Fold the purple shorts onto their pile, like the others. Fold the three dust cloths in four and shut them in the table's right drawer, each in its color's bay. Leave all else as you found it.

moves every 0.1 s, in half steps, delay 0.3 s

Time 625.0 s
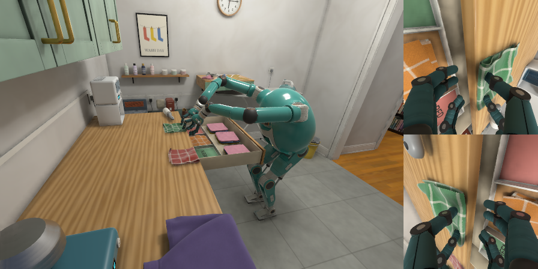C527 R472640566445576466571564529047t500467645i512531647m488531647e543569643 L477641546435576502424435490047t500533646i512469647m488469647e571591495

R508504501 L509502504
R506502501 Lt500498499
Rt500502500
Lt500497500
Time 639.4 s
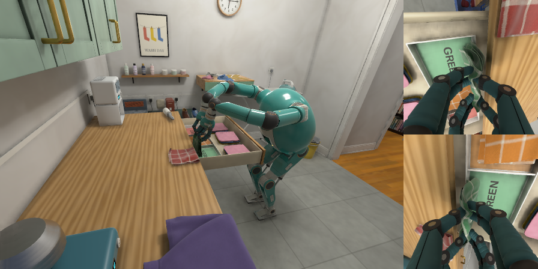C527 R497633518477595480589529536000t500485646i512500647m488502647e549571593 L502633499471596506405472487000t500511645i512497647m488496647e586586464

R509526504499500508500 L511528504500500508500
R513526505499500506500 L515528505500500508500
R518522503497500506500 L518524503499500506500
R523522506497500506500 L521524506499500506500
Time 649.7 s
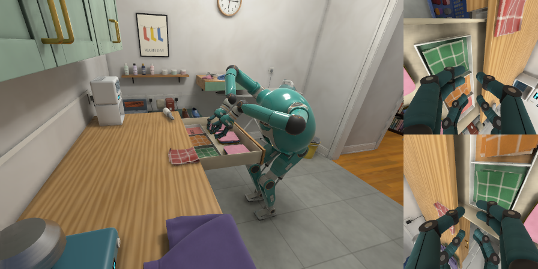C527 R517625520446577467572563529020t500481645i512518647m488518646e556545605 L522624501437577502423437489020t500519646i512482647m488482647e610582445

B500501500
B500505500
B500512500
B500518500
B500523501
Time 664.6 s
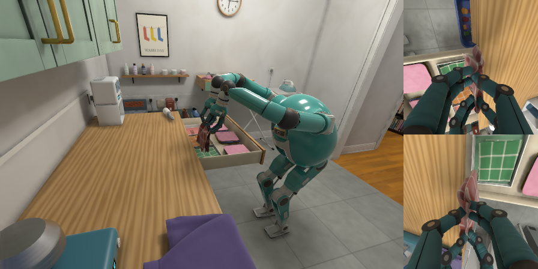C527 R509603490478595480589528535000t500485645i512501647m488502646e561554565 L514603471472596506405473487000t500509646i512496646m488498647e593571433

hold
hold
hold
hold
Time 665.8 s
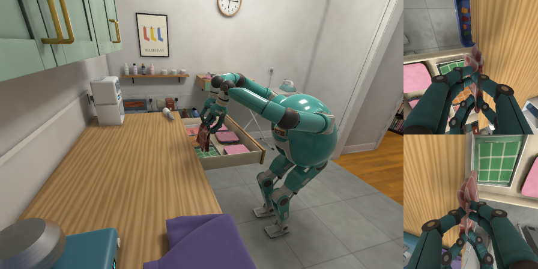C527 R509603491478596480589528536000t500485645i512501647m488502646e561554565 L514603472471596506405472487000t500509646i512496646m488498647e593571434

hold
hold
hold
hold
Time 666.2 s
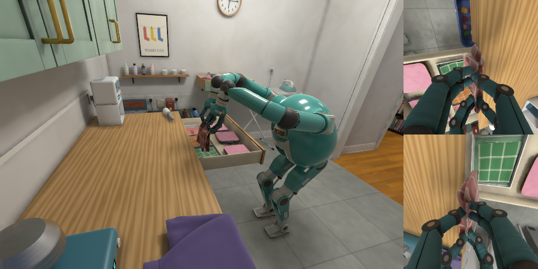C527 R509603491478596480589528536000t500485645i512501647m488502646e561554565 L514603472471596506405472487000t500509646i512496646m488498647e593571434

hold
L500500500502500500500
R500498500 L500500500504500501500
R500496500 L500500500506500501500
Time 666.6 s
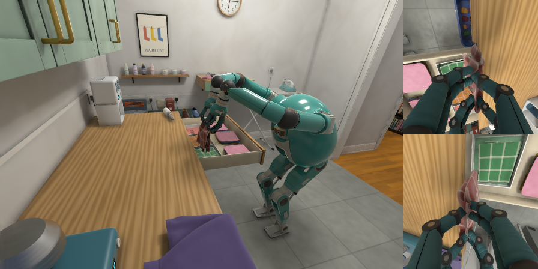C527 R509603491478596480589528536000t500485645i512501647m488502646e561554565 L514603472471596506405472487000t500509646i512496646m488498647e593571434

R500496500502500498500 L500500500506500501500
R500496500 L500500498506500501500
R500494500 L500500498508500501500
R500492500502500500500 L500500500508500501500
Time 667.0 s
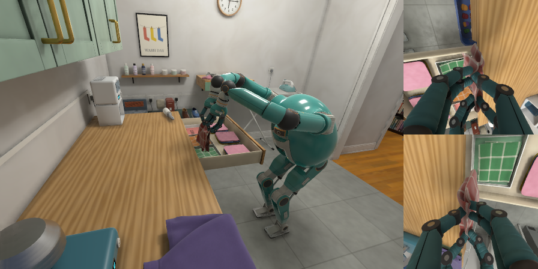C527 R509602491478596480589528536000t500485645i512501647m488502646e561554565 L514603472471595509405472486000t500509646i512496646m488498647e593571433

R500494500 L500502502510500502500
R500494500502500498500 L500502502510500502500
R500492500502500498500 L500502500509500504500
R500492498502500498500 L500500500509500504500
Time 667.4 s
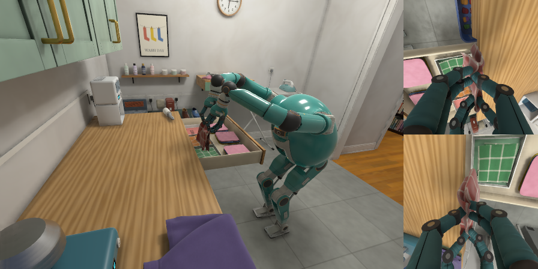C527 R509601491479596482589527536000t500485645i512501647m488502646e562554564 L514603472470594515405472484000t500509646i512496646m488498647e594573431

R500492500 L500500500512500502500
R500492500502500498500 L500500502512502502500
R498492500 L500500500511500504500
R500494498504502499500 L500500500511500504500
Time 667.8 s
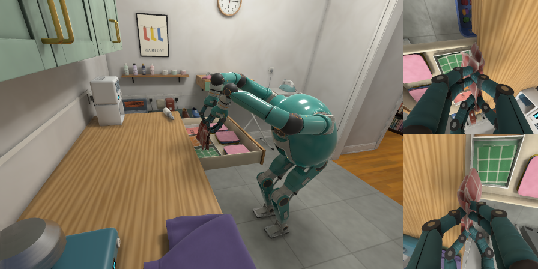C527 R509600491480597483590525536000t500485645i512501647m488502646e562554562 L514603472468592522406471482000t500509646i512496646m488498647e595575428

R500492500 L500502500510500502500
R500492500502500500500 L500502500510500502500
R500492502 L500502502510500502500
R500494500502500498500 L500502500510500502500
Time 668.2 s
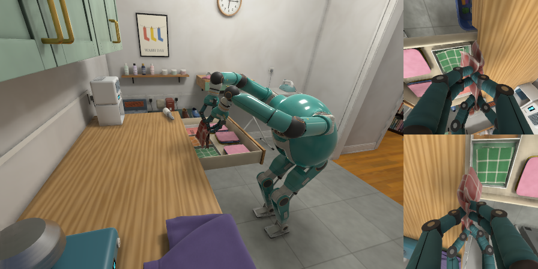C527 R509598490481597486590523536000t500485645i512501647m488502646e563554559 L514603473466589530407471480000t500509646i512496646m488498647e597577425

R500494500 L500500500509500504500
R500494500502500498500 L500500500509500504500
R500494500 L500502500508500501500
R500496500502500500500 L500502500506500501500
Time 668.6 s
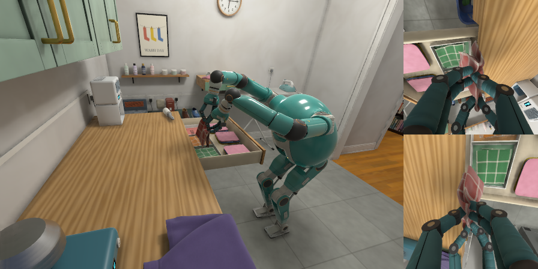C527 R509597491481597487590522537000t500485645i512501647m488502646e564554557 L514603473464586536407470478000t500509646i512496646m488498647e598579423

R500494500 L500500500506500501500e505500493
L500500500506500501500e507500493
R500496500 L500500500504500501500
hold
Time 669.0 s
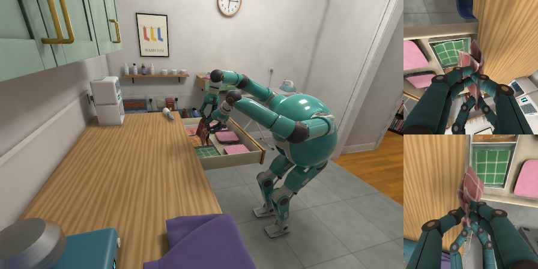C527 R509595491481598488590522537000t500485645i512501647m488502646e565554555 L514603473463583541408470476000t500510646i512496646m488498647e599581421

R500504502502500498500
hold
hold
L500500500
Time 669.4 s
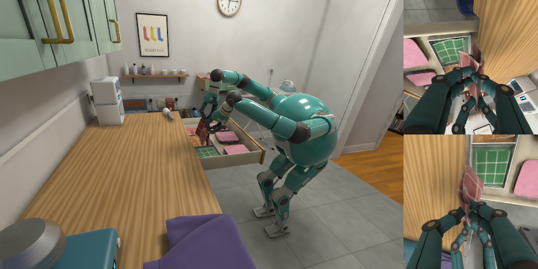C527 R509595491482598489590521537000t500485645i512501647m488502646e565554554 L514603473462582543408471475000t500510646i512496646m488498647e600581420

R500500500
hold
hold
hold
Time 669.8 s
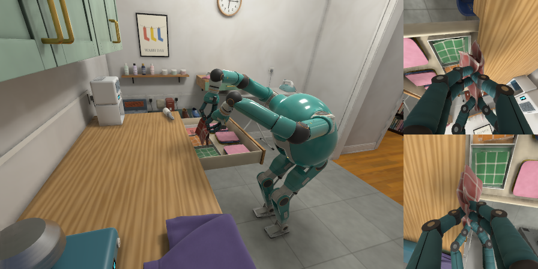C527 R509595491482598489591521537000t500485645i512501647m488502646e565554554 L514603473462582543408470475000t500510646i512496646m488498647e600581420

hold
hold
hold
hold
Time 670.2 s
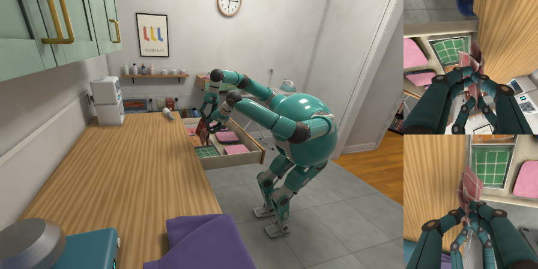C527 R509595491482598489590521537000t500485645i512501647m488502646e565554554 L514603473462582543408470475000t500510646i512496646m488498647e600581420

hold
hold
hold
hold
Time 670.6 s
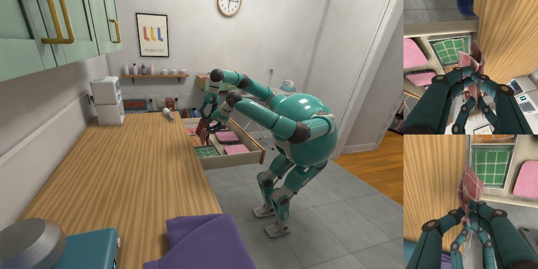C527 R509595491482598489591521537000t500485645i512501647m488502646e565554554 L514603473462582543408470475000t500510646i512496646m488498647e600581420

hold
hold
hold
hold
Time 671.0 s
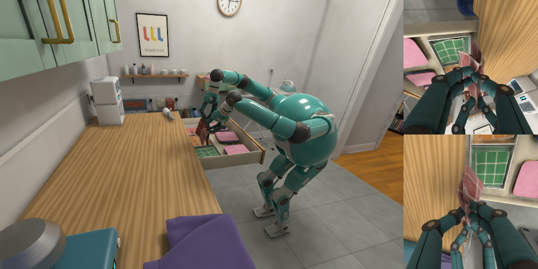C527 R509595491482598489591521537000t500485645i512501647m488502646e565554554 L514603473462582543408470475000t500510646i512496646m488498647e600581420

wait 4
Lt500481490i500513494m500514493
Lt500494495i500500498m500501497
Lt500510498i500485500m500484499
Lt500517499i500479500m500481499
Lt500518501i500479501m500477501
Lt500510501i500488501m500486501
Li500496500m500494500
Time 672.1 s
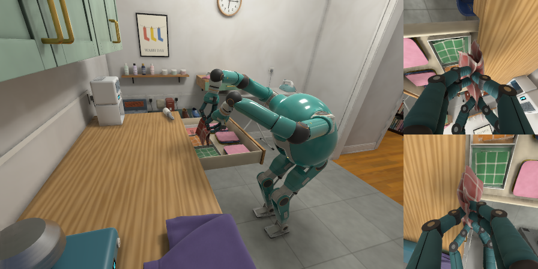C527 R509595491482598489591521537000t500485645i512501647m488502646e565554554 L514603473462582543408470475006t500513644i512489646m488491646e600581420

hold
hold
hold
hold
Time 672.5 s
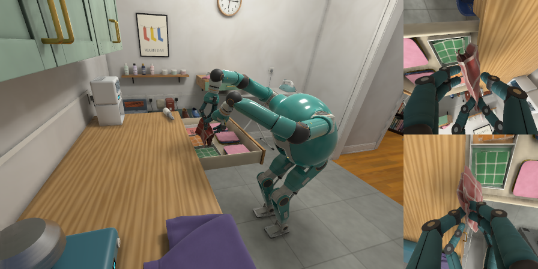C527 R509595491482598489591521537000t500485645i512501647m488502646e565554554 L514603473462582543408470475036t500527646i512474647m488474647e600581420

hold
hold
hold
hold
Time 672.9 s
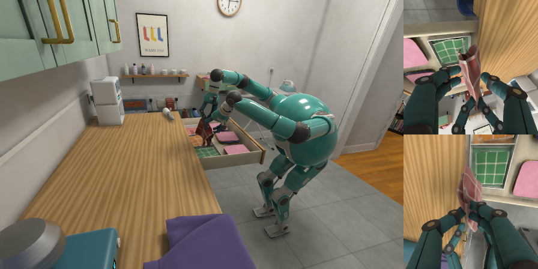C527 R509595491482598489591521537000t500485645i512501647m488502646e565554554 L514603473462582543408470475036t500527646i512475646m488475646e600581420

hold
hold
hold
L500502502502500502500t500502500i500497500m500497500
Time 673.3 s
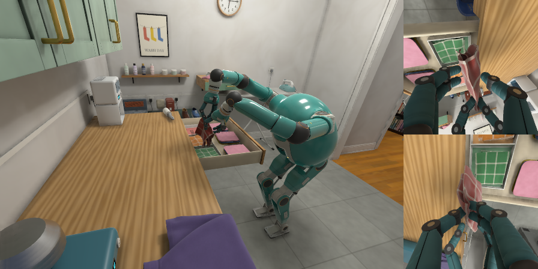C527 R509595491482598489591521537000t500485645i512501647m488502646e565554554 L514603473462582543408470475036t500527646i512475646m488475646e600581420

L497504504503500505500
L497508506503498505500t500502500
L497510507503498505500
L497510507503498507500
L497508507501498506500
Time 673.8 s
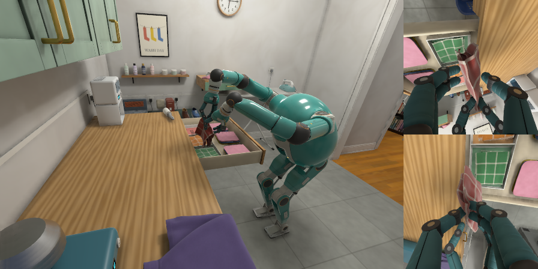C527 R509595491482598489591521537000t500485645i512501647m488502646e565554554 L513604474461581544408469475039t500528646i512473646m488473646e601582420

L497506506501498506500
L497506504501498504500
hold
hold
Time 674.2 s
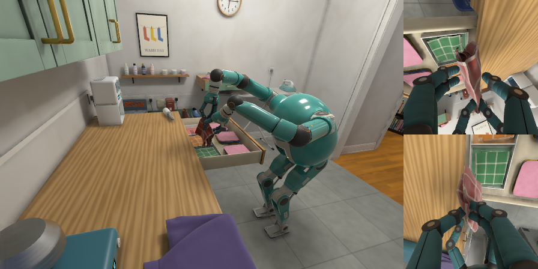C527 R509595491482598489591521537000t500485645i512501647m488502646e565554554 L513605476457579544410466473041t500529646i512472646m488472646e601584418

hold
Lt500496500i500503500m500503500
Lt500495500i500505500m500505500
Lt500495500
Lt500495500i500505500m500504500
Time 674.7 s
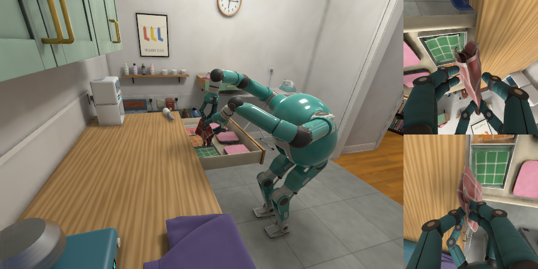C527 R509595491482598489591521537000t500485645i512501647m488502646e565554554 L512606476455577544411464472041t500529646i512472646m488472646e602585418

Lt500495500i500505500m500504500
Lt500495500i500505500m500504500
Lt500495500i500505500m500504500
Lt500495500i500505500m500504500
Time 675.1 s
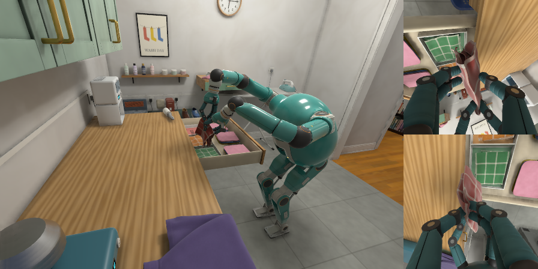C527 R509595491482598489591521537000t500485645i512501647m488502646e565554554 L512606476455577544411464472029t500523646i512477646m488477646e602585418

Lt500495500i500505500m500504500
Lt500495500i500505500m500504500
Lt500495500i500505500m500504500
Lt500495500i500505500m500504500
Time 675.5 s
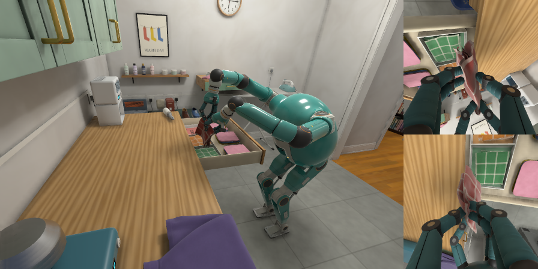C527 R509595491482598489591521537000t500485645i512501647m488502646e565554554 L512606476455577544411464472017t500517646i512483647m488482646e602585418

Lt500495500i500505500m500504500
Lt500495500i500505500m500504500
Lt500494500i500505500m500505500
Lt500494500i500506500m500505500
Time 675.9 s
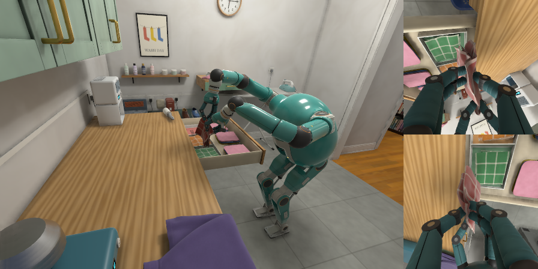C527 R509595491482598489591521537000t500485645i512501647m488502646e565554554 L512606476455577544411464472005t500510646i512489647m488487646e602585418

Lt500497499i500507499m500506500
Li500509498m500507499
Li500504498m500508499
Lm500508499
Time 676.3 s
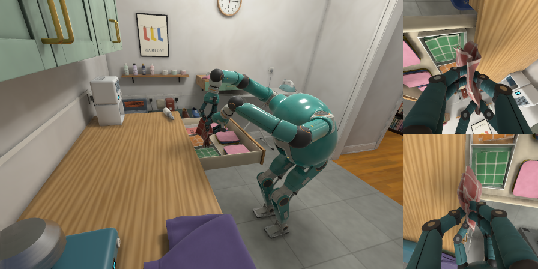C527 R509595491482598489591521537000t500485645i512501647m488502646e565554554 L512606476455577544411464472002t500509648i512491648m488488648e602585418

Lm500509498
Lt500491496i500507497m500506497
Lt500484493i500513495m500511495
Lt500477489i500518492m500516492
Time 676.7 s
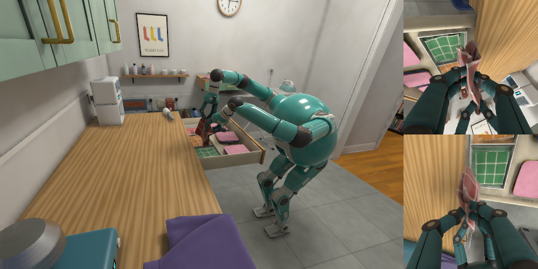C527 R509595491482598489591521537000t500485645i512501647m488502646e565554554 L512606476455577544411464472002t500511648i512492648m488492649e602585418

Lt500476487i500519491m500518491
hold
hold
Lm500517491
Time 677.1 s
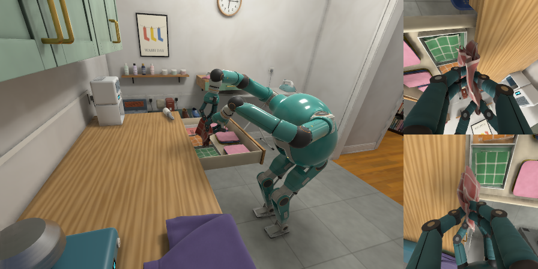C527 R509595491482598489591521537000t500485645i512501647m488502646e565554554 L512606476455577544411464472001t500510647i512492648m488493648e602585418

hold
hold
hold
hold
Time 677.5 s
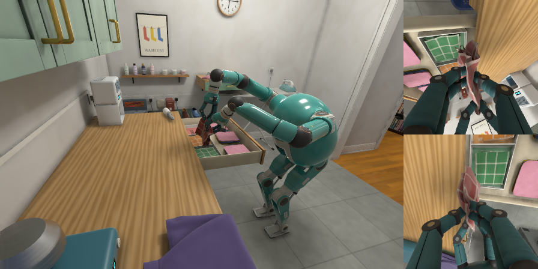C527 R509595491482598489591521537000t500485645i512501647m488502646e565554554 L512606476455577544411464472000t500510647i512492648m488493648e602585418

hold
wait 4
R500500500498500500500
R500502500 L500498500496500499500
R500504502 L500498500494500497500
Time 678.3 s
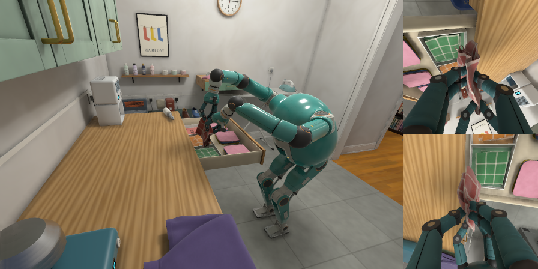C527 R509595491482598489591521537000t500485645i512501647m488502646e565554554 L512606476455577544411464472000t500510647i512492648m488493648e602585418

R500504502 L500498500494500497500
R500504502498502502500 L500498500493500497500
R502504502 L500496500491500496500
R502504502498500500500 L500496500491500496500
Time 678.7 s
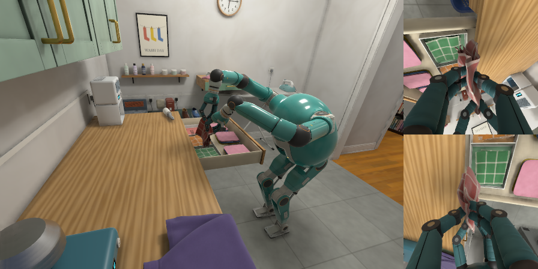C527 R509595491482598488591521537000t500485645i512501647m488502646e565554555 L512606476456579542410465473000t500510647i512492648m488493648e601584418

R500504502498500500500 L502498498491500494500
R500504502 L500496498489500494500
R502504502498500502500 L500494500489500494500
R502506502496500501500 L502496502489500494500
